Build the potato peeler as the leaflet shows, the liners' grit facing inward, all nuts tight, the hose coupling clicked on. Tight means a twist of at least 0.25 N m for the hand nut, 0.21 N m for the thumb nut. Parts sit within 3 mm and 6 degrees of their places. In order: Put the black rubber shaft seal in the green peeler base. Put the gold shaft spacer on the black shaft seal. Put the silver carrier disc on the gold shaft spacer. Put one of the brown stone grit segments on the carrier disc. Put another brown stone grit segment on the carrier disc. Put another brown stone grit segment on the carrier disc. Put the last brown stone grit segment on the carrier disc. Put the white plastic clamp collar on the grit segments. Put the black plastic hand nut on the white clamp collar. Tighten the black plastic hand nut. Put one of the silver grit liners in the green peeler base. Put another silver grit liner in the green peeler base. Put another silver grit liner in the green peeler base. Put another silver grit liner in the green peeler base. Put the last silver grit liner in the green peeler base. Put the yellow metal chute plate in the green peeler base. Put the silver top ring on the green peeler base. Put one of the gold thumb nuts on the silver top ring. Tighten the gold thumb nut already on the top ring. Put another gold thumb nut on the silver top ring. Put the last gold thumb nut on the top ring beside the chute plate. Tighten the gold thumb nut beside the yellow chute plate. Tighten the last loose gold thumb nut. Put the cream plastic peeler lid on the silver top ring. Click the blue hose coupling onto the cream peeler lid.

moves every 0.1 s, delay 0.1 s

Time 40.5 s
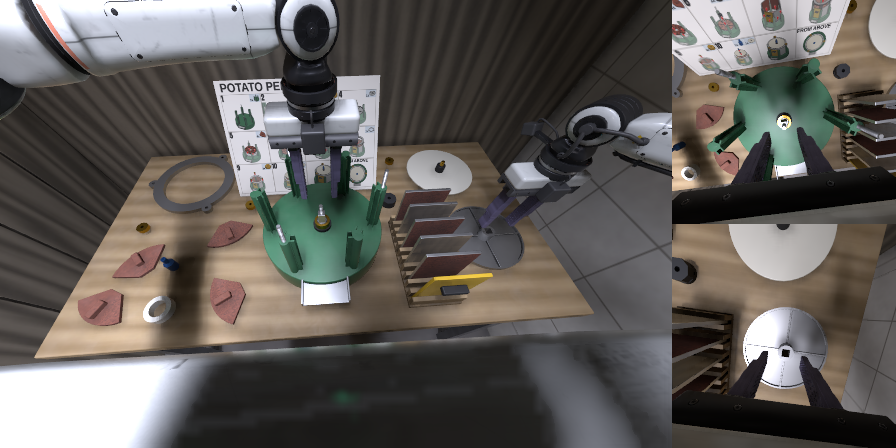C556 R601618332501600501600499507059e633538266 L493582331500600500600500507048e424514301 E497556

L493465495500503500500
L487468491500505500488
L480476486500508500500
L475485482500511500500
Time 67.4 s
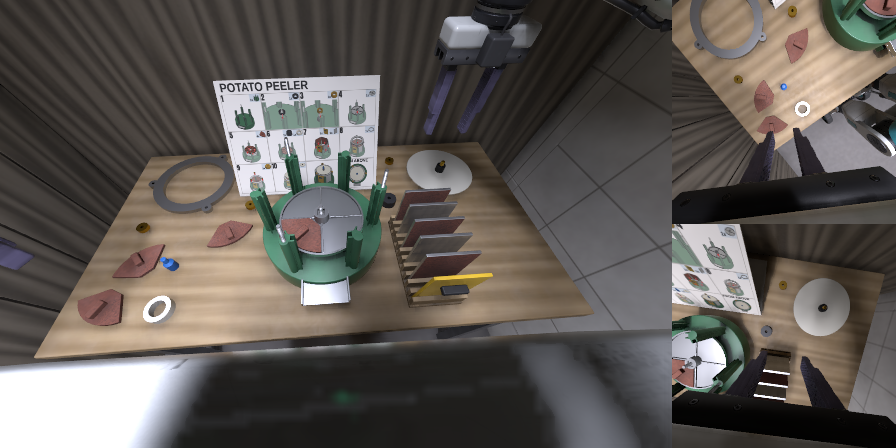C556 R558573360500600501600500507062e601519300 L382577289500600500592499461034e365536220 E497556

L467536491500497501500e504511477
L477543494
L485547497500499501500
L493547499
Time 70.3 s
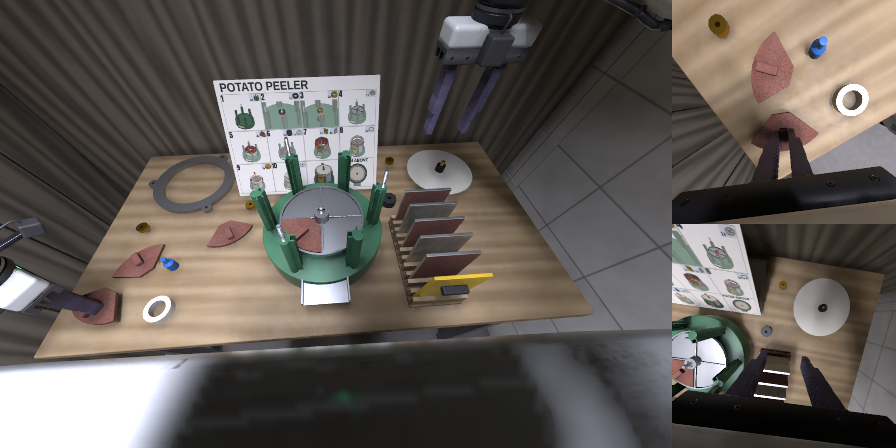C556 R558573360500600501600500507062e601518300 L370624286499600499594500467015e366537212 E497556

L502455500500495499500e502504493
L502452500499495500500e501505497
L502450500499494500500
L503449499500494500500
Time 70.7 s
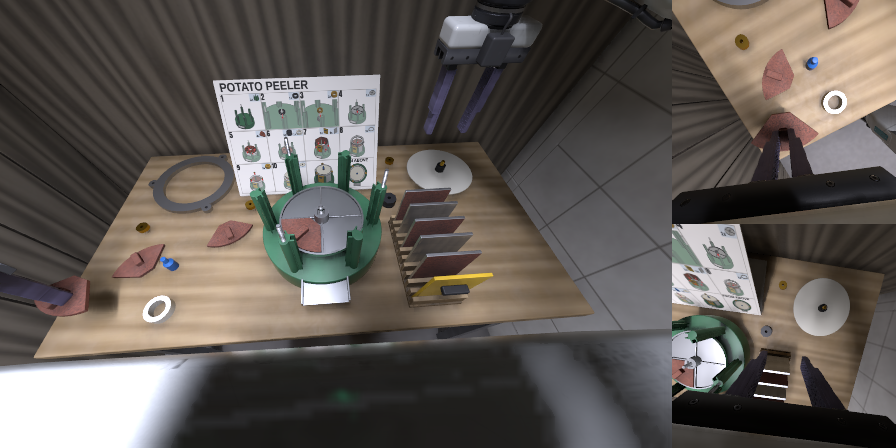C556 R558573360500600501600500507062e601519300 L371605286500600500596500474015e366539210 E497556

L504448500500494500500
L509449503499493500500
L516451506499491500500
L526457509499490500500
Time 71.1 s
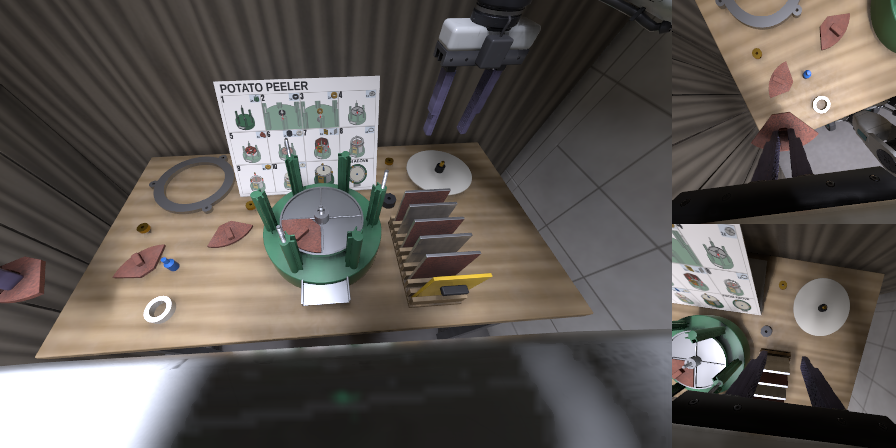C556 R558573360500600501600500507062e601519300 L373582287500600500599500484015e365537216 E497556

L534465510500489500500
L541475511500489500500
L546484513500489499500
L548490513500489499500
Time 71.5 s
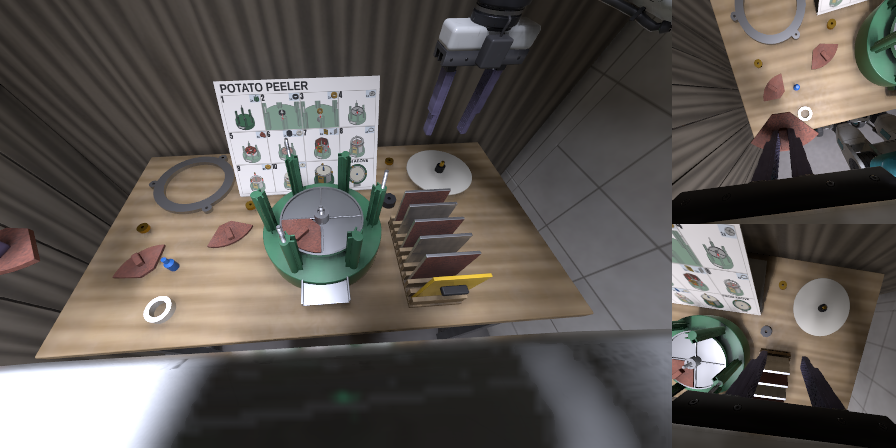C556 R558573360500600501600500507062e601519300 L392568292499600500600501503015e364533229 E497556

L549494513500489499500
L551498513500489499500
L552499514500489499500e509484540
L551499515500489499500e512482540
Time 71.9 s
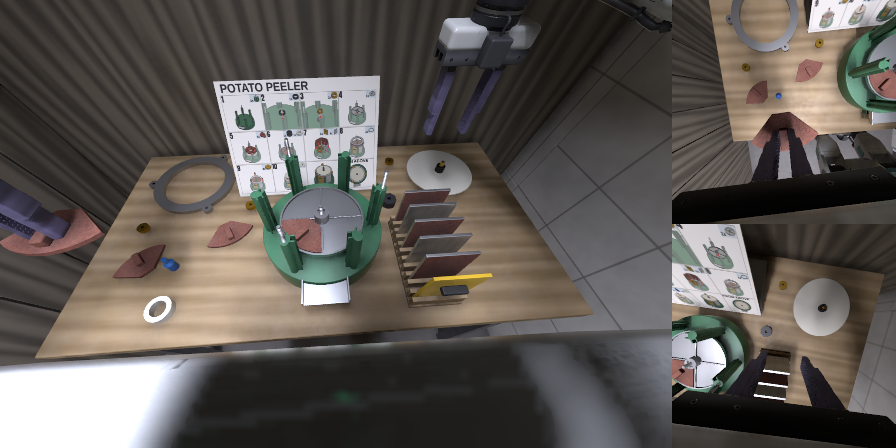C556 R558573360500600501600499507062e601519300 L411566297499600499598501517015e367527246 E497556

L549498515500489499500
L549498514500490499500
L549498513500490499500
L549498513501489499500
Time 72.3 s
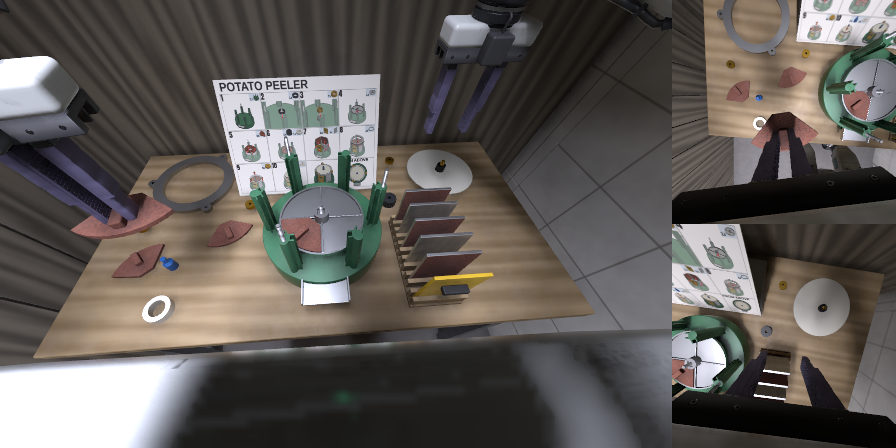C556 R558572360500600501600500507062e601518300 L432564303499600499594501533015e375519265 E497556

L549499514501489499500
L550499514500489499500e532483535
L551498513500489499500
L551497513501490499500
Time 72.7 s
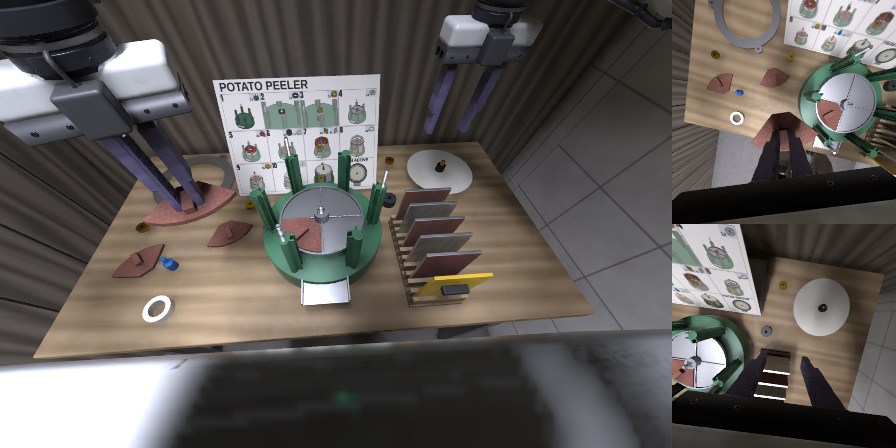C556 R558572360500600501600499507062e601518300 L454564308500600499588501548015e390512281 E497556

L550497513501490499500
L550497514501489499500
L551497515501489499500
L548498514501490499500
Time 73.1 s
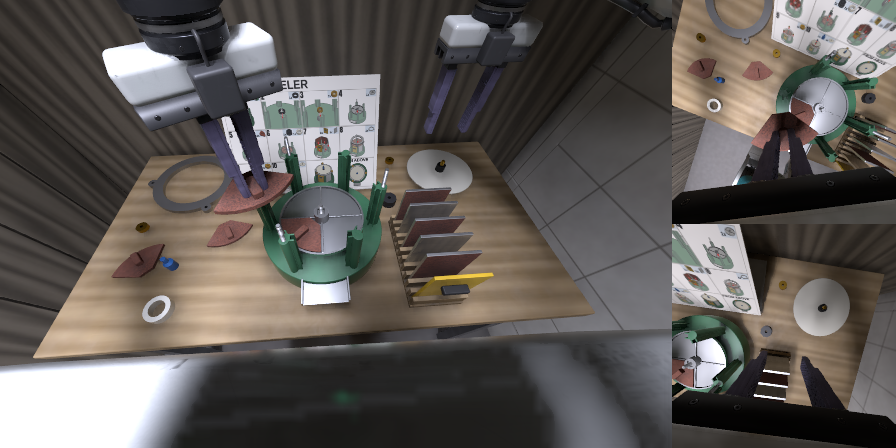C556 R558572360500600501600499507062e601518300 L476563314500600499579501562015e409507293 E497556

L545498512501491499500e541491514
L539500511501492499500e537492510
L534503510501493499500e532496508
L529510509500494499500
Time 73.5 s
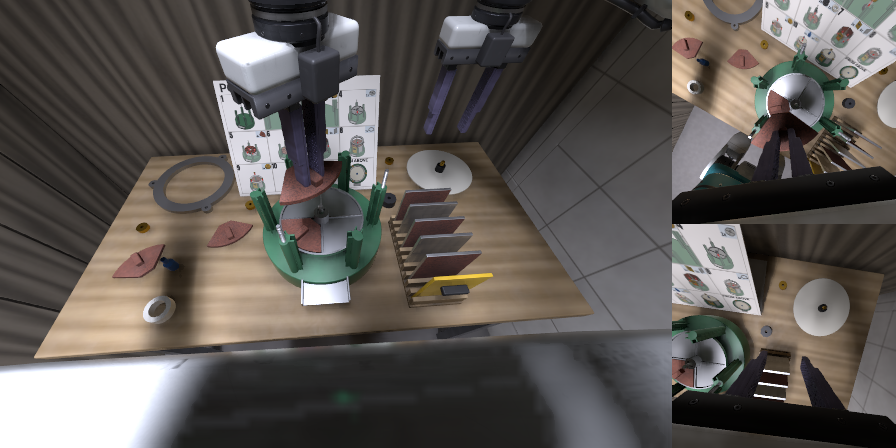C556 R558573360500600501600500507062e601519300 L496563319500600499569500573015e426505298 E497556

L524518507500495499500
L515526505501497500500
L507531502501498500500
L502533500
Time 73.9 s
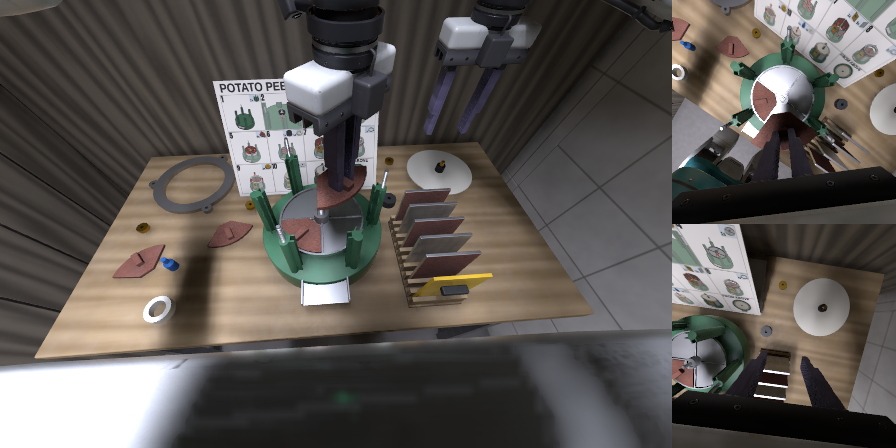C556 R558573360500600501600500507062e601519300 L504572321500600500565500576015e432510301 E497556

L500534500
L499534500e498514504
L499534501e499514503
L499533500e500515503
